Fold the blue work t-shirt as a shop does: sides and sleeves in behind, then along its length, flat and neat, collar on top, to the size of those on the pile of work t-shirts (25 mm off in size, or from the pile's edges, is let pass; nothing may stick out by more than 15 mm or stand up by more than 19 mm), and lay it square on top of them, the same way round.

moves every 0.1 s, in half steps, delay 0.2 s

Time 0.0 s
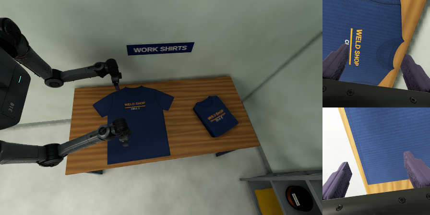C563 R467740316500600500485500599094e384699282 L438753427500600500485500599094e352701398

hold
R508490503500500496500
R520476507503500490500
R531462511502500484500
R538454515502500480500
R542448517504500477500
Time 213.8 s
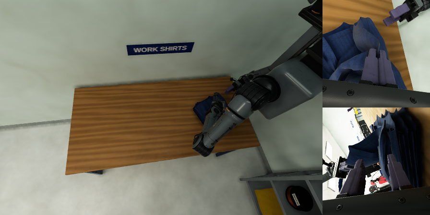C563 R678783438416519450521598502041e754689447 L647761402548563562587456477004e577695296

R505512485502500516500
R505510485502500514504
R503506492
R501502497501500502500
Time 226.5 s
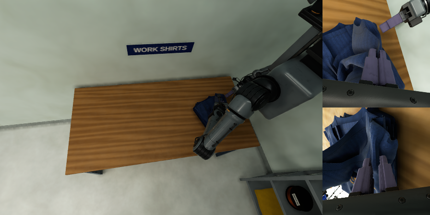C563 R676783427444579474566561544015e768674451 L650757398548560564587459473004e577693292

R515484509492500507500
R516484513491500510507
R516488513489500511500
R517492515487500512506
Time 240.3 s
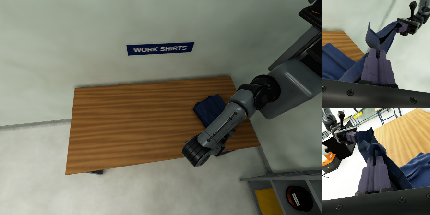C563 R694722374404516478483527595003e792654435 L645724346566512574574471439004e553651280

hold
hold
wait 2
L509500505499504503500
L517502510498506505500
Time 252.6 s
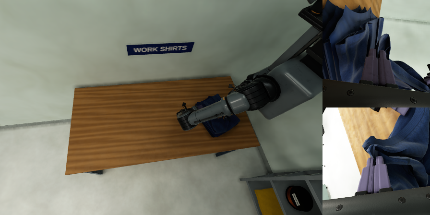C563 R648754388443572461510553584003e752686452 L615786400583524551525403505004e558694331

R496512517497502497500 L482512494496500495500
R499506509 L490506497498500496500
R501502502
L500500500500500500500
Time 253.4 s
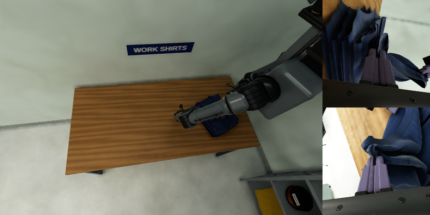C563 R647756391444572460512555583003e751685453 L612789399584521550521402506004e560695333

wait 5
R500508511496500502500
R500514522492502501500
R500518530487504501500
R500522532487506501500
R501522534486506503500
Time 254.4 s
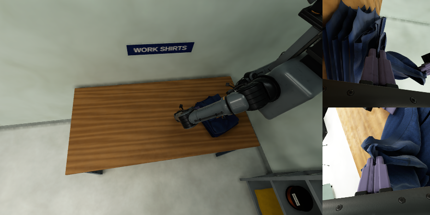C563 R647758394443570457512558580003e752684454 L612789399584521550521402506004e560695333

R502524536484506504500
R505526539484506502500
R505528539484510502500
R506528536483516505500
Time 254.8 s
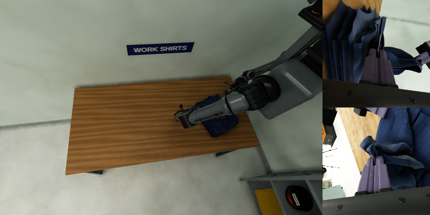C563 R647764402440564452514567573003e753684454 L612789399584521550521402506004e560695333

R508528536481520508500
R511526537481522508500
R513526536482524509500
R516528534482524509500
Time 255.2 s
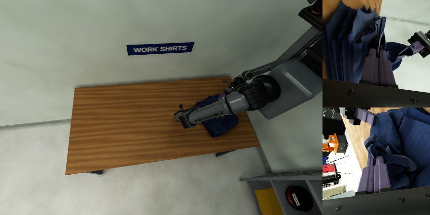C563 R649770410432555452520577561003e756685451 L612789399584521550521402506004e560695333

R518528534481524508500
R517526536481522508500
R518528534481520508500
R519528531480512508500
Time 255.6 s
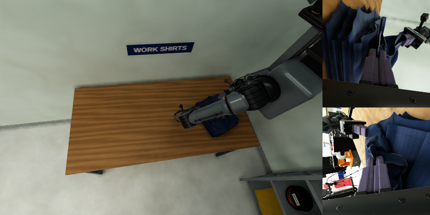C563 R652776418421544458524586545003e759687446 L612789399584521550521402506004e560695333

R521528526480502508500
R524526527481498508500
R523524525483498507500
R524522521483498505500
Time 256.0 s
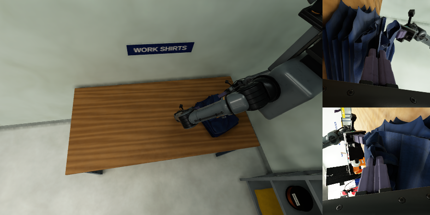C563 R657782425415533458521593530003e756691444 L612789399584521550521402506004e560695333

R521522520484498504500
R518518518487498505500
R517514515489498505500
R510510509
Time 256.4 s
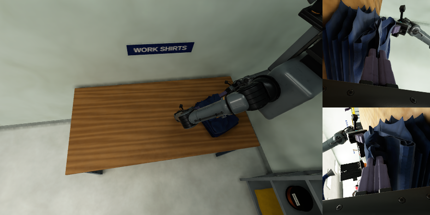C563 R662787430415524453517597519003e749695443 L612789399584521550521402506004e560695333

R503504503498500501500
R500500500
hold
hold
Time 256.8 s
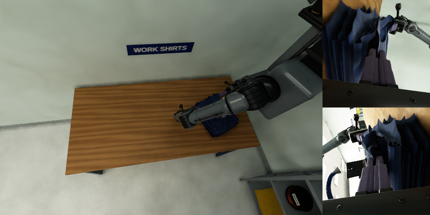C563 R664788431415521452515598515003e747696443 L612789399584521550521402506004e560695333

R502488499505500502500 L503488501506500504500
R506476498511500506500 L504474500512500508500
R508468494516502508500 L508468499515500509500
R508464493517502510500 L508464499517500510500
R510458492520500511500 L508458499520500511500
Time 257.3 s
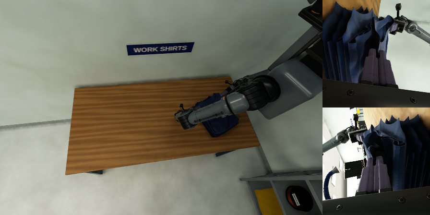C563 R664785431414521453512597521003e753693443 L612785399583522551525403500004e557692330

R510454492522500512500 L507454497522498512500
R510452487522502511500 L510450494522498512500
R512450482522504511500 L514448486521496513500
R512446478522506511500 L514444481519496514500
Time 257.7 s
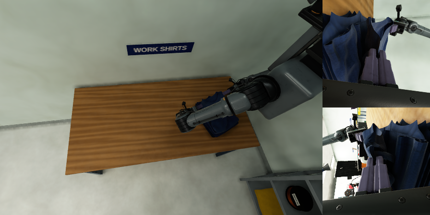C563 R666776429412521457505593537003e763686444 L614776399581521555534407486004e552686322

R514444475522506511500 L514442475519496514500
R512440476523504510500 L513442473521494515500
R511438478523504510500 L512440476521494515500
R507438486523504510500 L507438486521494515500
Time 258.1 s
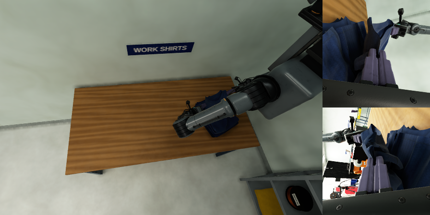C563 R669764424409522464500586552003e774677442 L617763394576522561545415474004e547678312

R504436494522502512500 L502436495519494516500
R500434500522500512500 L498434501519494514500
R499434503522500511500 L497434503519494514500
R497434503522498511500 L498434505519494514500
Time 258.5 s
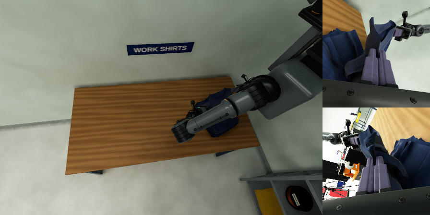C563 R671749421407520470495575566003e781668442 L619749392571521567557426464004e544669306

R497436503520498511500 L498436505519494514500
R496436506519498509500 L496438506516494513500
R494438507519498509500 L495438509516494513500
R493440509519498509500 L494440511516494513500
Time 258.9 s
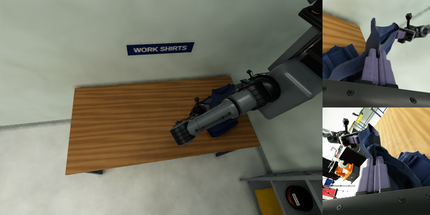C563 R670735422406518472489563577003e785659443 L618735393565519573566438458004e542660301

R493442509516498508500 L496444510515494511500
R491448510515500509500 L496448512515494509500
R492452512514500507500 L495452515512496508500
R492456512513498505500 L493458514510496509500
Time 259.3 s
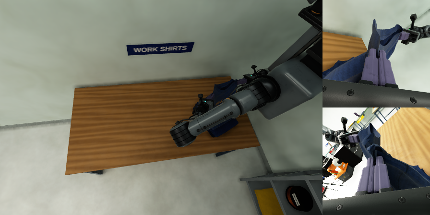C563 R668722424405516473485551585003e787652444 L617722395560517578573450455004e541654299

R492464512511498506500 L495464513509496507500
R496480506506500504500 L499478507506498504500
hold
hold
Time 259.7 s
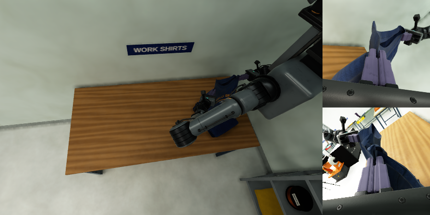C563 R667714426404514474482543589003e788648444 L616714398557514581577457453004e540651298

hold
hold
hold
hold
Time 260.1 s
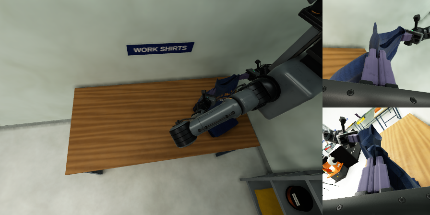C563 R667713426404514474482543589003e788648444 L616713398557514581578458453004e540651298

hold
R498500501 L498500501 B499500500
R499500503 L499500503
R498500505 L499500503 B498500500
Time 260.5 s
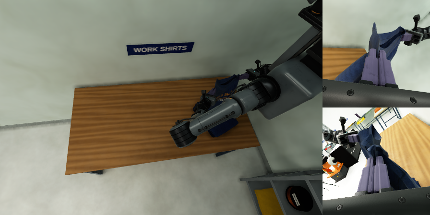C563 R667713426404514474482543589003e788648444 L616713398557514581578458453004e540651298

L498500505 B497500499
R498498505 L496500506 B497500499
R497498508 L496500506 B496501499
R494500511 L495500509 B495501499
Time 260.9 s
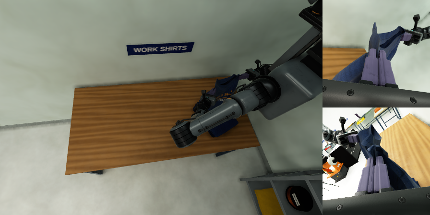C563 R667713426404514474482543589003e789648443 L616713398557514581577458453004e541651297

R494502507 L495500509 B495501499
R496500510 L494500511 B494501499
R493498514502498499500 L493500514 B493501499
R492500512 L494500511500498500500 B493500499
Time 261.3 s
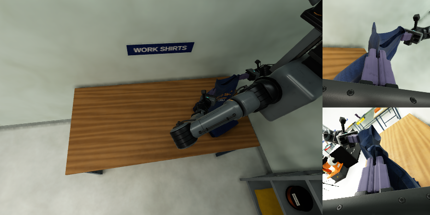C563 R667713426404514475483543589003e789649441 L616713398557514581577458453004e541651296

R491500515 L495498513 B492500499
R492500518 L493498516 B491501498
R492500516 L491500515 B491502498
R490500517 L490500517 B490502498
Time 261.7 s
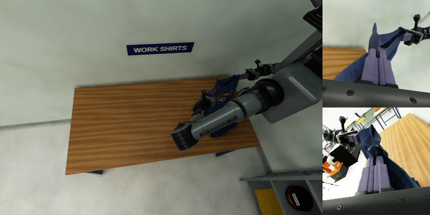C563 R667713427404514474482542589003e790650438 L616713398557514581578458453004e542653294

R489500520 L489500520 B490501498
R491500521500498500500 L491502519500498500500 B489501498
R489498522 L489500520 B488501498
R488500522 L489498520 B488501498
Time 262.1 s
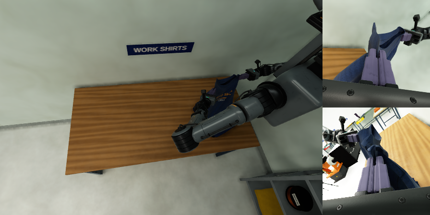C563 R667713427404514475483542589003e791651434 L616713398557514581577458453004e543654292

R488500522 L489500522 B488501498
R486498525 L488500524500498500500 B487502498
R486500525500498500500 L488500522e496504517 B486502498
R485500526 L486500523e495504515 B486502497
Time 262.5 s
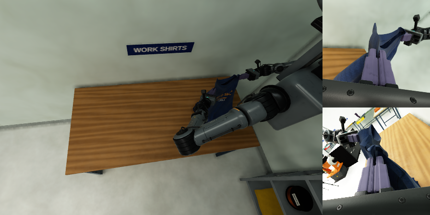C563 R667713427404514474482542589003e792653430 L616713398557514581577458453004e545656290

R486500529e486506514 L486500525 B486502497
R485500528 L486500525 B485502497
R485500528 L485498526500498500500 B484501497
R485500528500498500500 L485500528 B484501497
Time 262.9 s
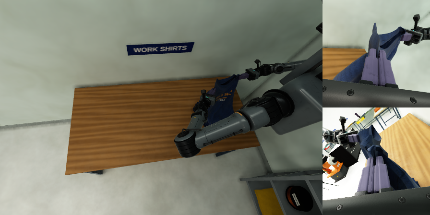C563 R666713427404514474482542589003e793655426 L616713398557514581577458453004e546657288

R486498529 L487502527500498500500 B484502498
R482500531 L485500528 B484502497
R484500528 L483500527 B484502497
R484498530 L486498529500498500500 B484502497
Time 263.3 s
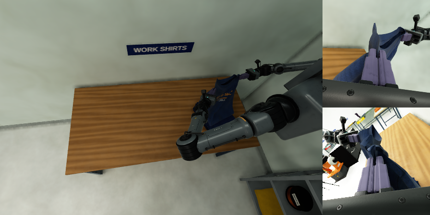C563 R667713427404514474482543589003e793658420 L616713398557514581577458453004e549659285

R483500533502498499500 L486500529 B483502497
R482500531 L484500528 B483502497
R484500530 L484500528 B483502497
R483500533 L484500530500498500500 B483502497
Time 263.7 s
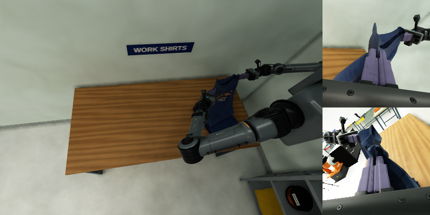C563 R666713427404514474482542589003e793661415 L616713398557514581577458453004e551661282

R483500533500498500500 L484498530 B483502497
R482498531 L484500528 B483502497
R483498533 L484500528 B483502497
R484500530 L484500528500498500500 B483502497
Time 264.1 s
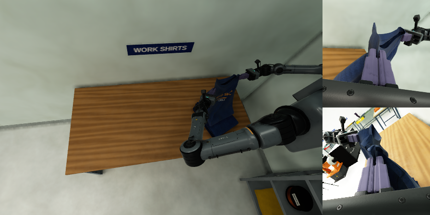C563 R666713427404514474482542589003e792663410 L616713398557514581577458453004e553663280

R483500533501498502500 L484498530 B483502497
R482500531 L485500528 B483502497
R482500531 L484500528501498502500 B483502497
R484500530 L486500529 B483502497
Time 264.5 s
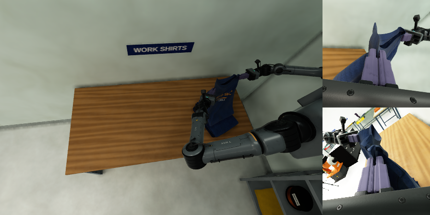C563 R666713427404514474482542589003e791665405 L616713398557514581577458453004e556665278

R484500530500498500500 L485500528500498500500 B484502497
R484500530 L485498528 B484502497
R484500530 L484500528 B484502497
R485500528 L485500528498498501500 B484502497
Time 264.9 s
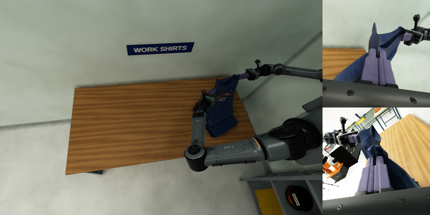C563 R666713427404514474482542589003e789667400 L616713398557514581577458453004e559667276

R484498528 L486500525 B485502497
R484500528500498500500 L486500525500498500500 B485502497
R485500528 L485500526 B485502497
R487500527 L486500525 B486502497
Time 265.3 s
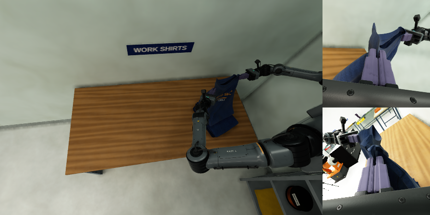C563 R666713427404514475482542589003e786668395 L615713398557514581578458453004e561668274

R486500525 L488500524 B486501498
R486498525 L488498524500498500500 B486501498
R488500522502498499500 L489498522 B487502498
R488500522 L487500521 B488502497
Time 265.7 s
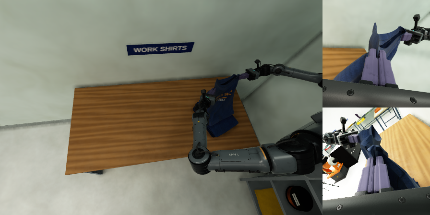C563 R666713427404513474482542589003e784668392 L615713398557514581577458453004e564670273

R486498523 L487500521 B488501498
R490500523500500500500 L491500519 B489501498
R491500519 L492500518500498500500 B489501498
R489498520 L488500518 B490501498
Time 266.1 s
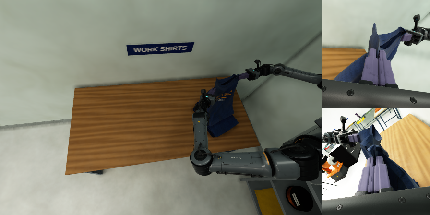C563 R666713427404514474482542589003e781668389 L616713398557514581577458453004e566671272

R492500516 L491500515e500496515 B490501498
R492500516500498500500 L493500516 B491501498
R492500516 L493498516 B492501499
R492500516 L493500514 B492501499
